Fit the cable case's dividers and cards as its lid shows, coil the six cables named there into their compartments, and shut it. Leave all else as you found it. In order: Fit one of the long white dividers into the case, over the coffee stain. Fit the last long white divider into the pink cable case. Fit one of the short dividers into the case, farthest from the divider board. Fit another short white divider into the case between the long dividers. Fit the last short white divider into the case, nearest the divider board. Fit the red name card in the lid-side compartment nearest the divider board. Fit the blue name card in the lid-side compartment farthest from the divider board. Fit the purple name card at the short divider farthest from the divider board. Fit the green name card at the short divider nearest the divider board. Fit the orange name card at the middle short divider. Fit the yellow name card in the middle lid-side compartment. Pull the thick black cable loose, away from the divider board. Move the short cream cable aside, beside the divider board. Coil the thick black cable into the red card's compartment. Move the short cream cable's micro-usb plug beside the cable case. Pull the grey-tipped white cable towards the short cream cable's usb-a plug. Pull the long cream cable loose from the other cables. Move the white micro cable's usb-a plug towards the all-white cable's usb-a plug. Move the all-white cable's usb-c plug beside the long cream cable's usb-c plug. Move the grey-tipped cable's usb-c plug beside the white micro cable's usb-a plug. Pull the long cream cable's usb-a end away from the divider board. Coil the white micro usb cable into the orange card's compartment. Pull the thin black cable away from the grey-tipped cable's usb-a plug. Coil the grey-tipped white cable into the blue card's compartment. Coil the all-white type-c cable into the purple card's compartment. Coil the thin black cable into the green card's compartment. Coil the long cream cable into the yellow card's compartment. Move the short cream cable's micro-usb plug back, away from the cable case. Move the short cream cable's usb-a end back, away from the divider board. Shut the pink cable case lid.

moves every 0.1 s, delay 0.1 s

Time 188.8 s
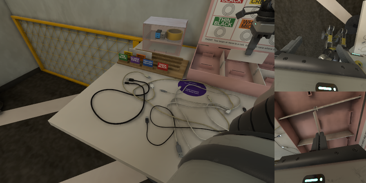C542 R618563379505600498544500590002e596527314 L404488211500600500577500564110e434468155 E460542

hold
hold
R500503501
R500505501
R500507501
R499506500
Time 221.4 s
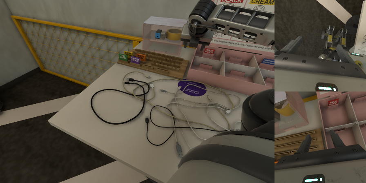C542 R561562396529574560590500457061e599526310 L404488211500600500577500564110e434468155 E460542

R435497502
R435498502499500500500e454516535
R434498501499500500500e449512532
R434497501e446508528
R435498501499499501500
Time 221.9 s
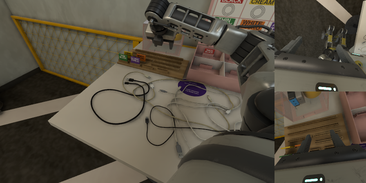C542 R526560396528576559590500457061e576535330 L404488211500600500577500564110e434468155 E460542

R436498501
R444506501499500500500e452497512
R455517500e462498507
R474524500
R489527500
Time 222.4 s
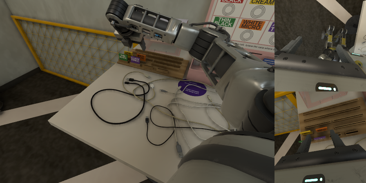C542 R498564397528577558590499457061e549536338 L404488211500600500577500564110e434468155 E460542

R499519501
hold
hold
hold
R500509500
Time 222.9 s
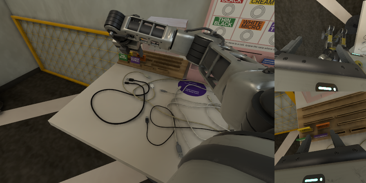C542 R497570397528577558590500457061e547539338 L404488211500600500577500564110e434468155 E460542

R499517500500500501500
R499520501
R500515501
R500509500
R500503500500500500460
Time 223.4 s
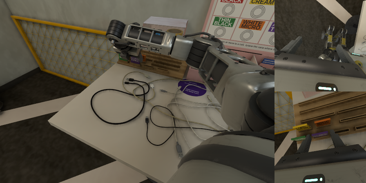C542 R496578397527577558590500457061e548541338 L404488211500600500577500564110e434468155 E460542

R500500500500500500460
R500500500500500500460
R500500500500500500490
R500498500500500500490
R500491500500500500490
R500481500
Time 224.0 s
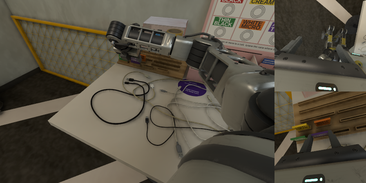C542 R497578397527577558590500457049e548542337 L404488211500600500577500564110e434468155 E460542

R500469500
R503462499
R518467495
R536477492
R551489489500500501500
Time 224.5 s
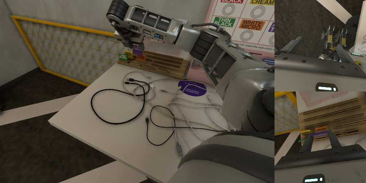C542 R502562396527577558590501457049e550536338 L404488211500600500577500564110e434468155 E460542

R557497487
R560501486500500501500
R560501486500500501500
R561501486501500501500
R561500486501500501500
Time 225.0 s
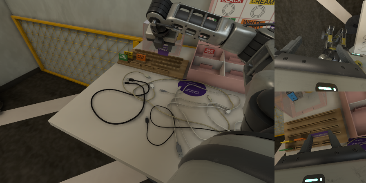C542 R532560389525577559590503457049e579533328 L404488211500600500577500564110e434468155 E460542

R561500486500501501500
R560500486500501502500
R560501486e537481448
R561501486500500501500e531484446
R561500486500500501500e526488445
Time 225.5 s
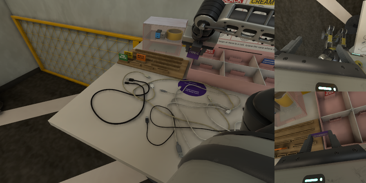C542 R564561381524577560590506457049e603523303 L404488211500600500577500564110e434468155 E460542

R561500486501500501500e519490448
R561500486e514494451
R561501486500501501500
R560500486500501502500
R560500486
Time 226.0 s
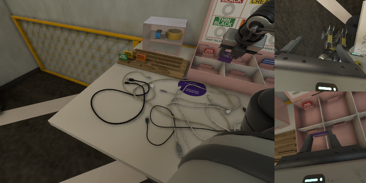C542 R596561374522577560590508457049e613519277 L404488211500600500577500564110e434468155 E460542

R561500486501500501500
R561500486501500501500e501506475
R561500486e501510480
R560500486501500501500e501512487
R559501486e501511493
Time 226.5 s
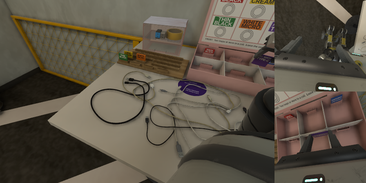C542 R629561366520577561589511457049e614521261 L404488211500600500577500564110e434468156 E460542

R554504487e501513498
R536515491500500500500e501511501
R517525496e501512501
R505527499
R500524500
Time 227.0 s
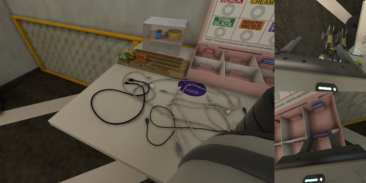C542 R648569361519576562589512457049e614528259 L404489211500600500577500564110e434469155 E460542

R499514500
R499504500
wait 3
R500500500
hold
R501501499
R501503499501500500500
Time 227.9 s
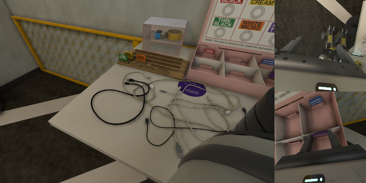C542 R648574361519576562589512457049e614530259 L404489211500600500577500564110e434468155 E460542

R500505499
R500504500
R500503500
R500501501
R501500502
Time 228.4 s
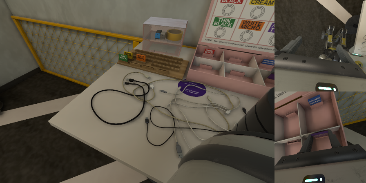C542 R648576361519576562589513457049e614531259 L404489211500600500577500564110e434468155 E460542

R502500502
R503500500
R503500500500500498500
R501501500498500495500
R500502500497500493500
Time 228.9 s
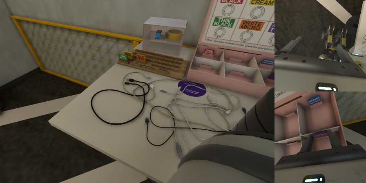C542 R649576361520576561589511457049e614531259 L404489211500600500577500564110e434468155 E460542

R500503500497500492500
R499503500498500493500
R500504500498500496500
R500503500
hold
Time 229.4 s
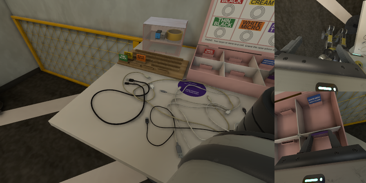C542 R648577362528577558590500457049e614527260 L404489211500600500577500564110e434468155 E460542

hold
hold
R500504500
R500507500
R500508500
R500507500
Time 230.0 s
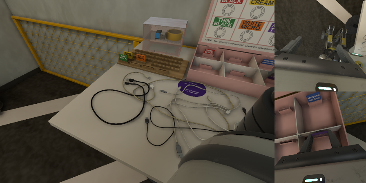C542 R648579362528577558590500457049e614527260 L404489211500600500577500564110e434468155 E460542

R500505500
R500502500500500500510
R500502500500500500509
hold
hold
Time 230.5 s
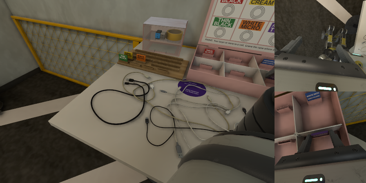C542 R648581362528576558590501457058e614528260 L404489211500600500577500564110e434468155 E460542

R500498500
R500488500
R499475500
R491466502500500500503e499488498
R480465505e499487500
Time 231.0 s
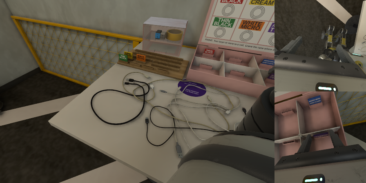C542 R648574362528576558590500457059e614526260 L404489211500600500577500564110e434468155 E460542

R463477510e499488502
R448490514e500491508
R439498516
R438498516
R439498515
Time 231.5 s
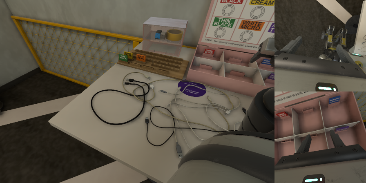C542 R624565368528576558590500457061e614521263 L404489211500600500577500564110e434468155 E460542

R439497516
R439498516e496502535
R439498515e494506539
R439498515
R439497516
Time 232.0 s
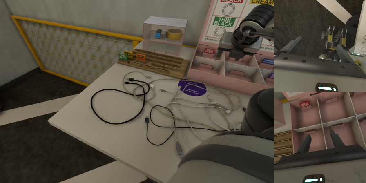C542 R591563376528576558590500456061e612519279 L404488211500600500577500564110e434468155 E460542

R439498516
R439498515
R439498515
R440498516
R440498516
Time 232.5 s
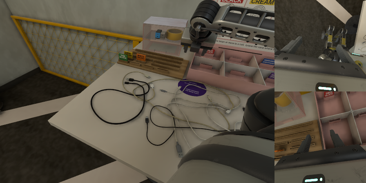C542 R558562384528576558590500456061e602525306 L404488211500600500577500564110e434468155 E460542

R439498516
R438497516
R438497516e448509536
R439497515500499500500e444505531
R439497515
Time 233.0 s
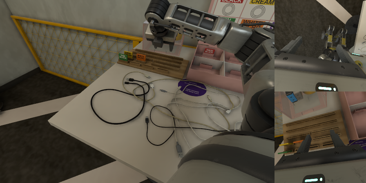C542 R526561393528576558590500456061e577533329 L404488211500600500577500564110e434468155 E460542

R439498515
R438498516
R438497515
R440500514e440490504
R451509512e451489500
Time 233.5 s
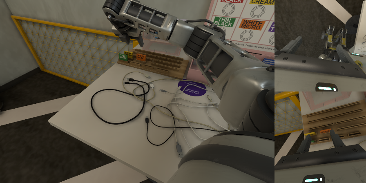C542 R494559401528577558590500457061e545534339 L404488211500600500577500564110e434468155 E460542

R464519510e464498497
R481526506e482509497
R494526502
R500516501500500501500
hold
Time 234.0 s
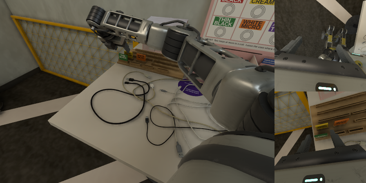C542 R481570404528576558590500457061e528534338 L404488211500600500577500564110e434468155 E460542

R500500500
hold
R500501500
R500509501
R500517501
R500519501500500499500
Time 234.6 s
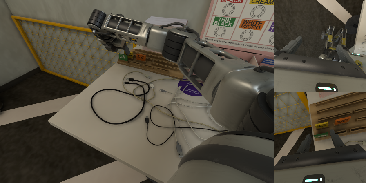C542 R481572405527577558590500457061e529535338 L404488211500600500577500564110e434468156 E460542

R500516500
R500509500
R500504500500500500460
R500500500500500500460
R500500500500500500490
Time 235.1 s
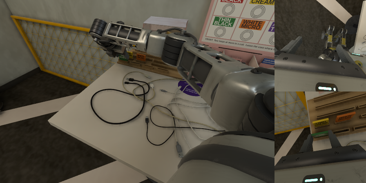C542 R481578405528576558590500457049e528538338 L404488211500600500577500564110e434468156 E460542

R500500500500500500490
R500498500500500500490
R500491500
R500480500
R500468500
R504461500
R520467497500500501500
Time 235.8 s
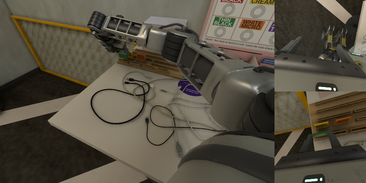C542 R481570405528576558590500457049e528535338 L404488211500600500577500564110e434468155 E460542

R539478495
R554490494500500502500
R560497493501500502500
R563501492
R563501492500501502500
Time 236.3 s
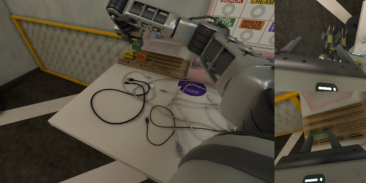C542 R502560402526576559590503457049e551532338 L404488211500600500577500564110e434468155 E460542

R563501492500501502500
R563501492501500502500
R563500493
R563500493500500502500
R562500492500500502500
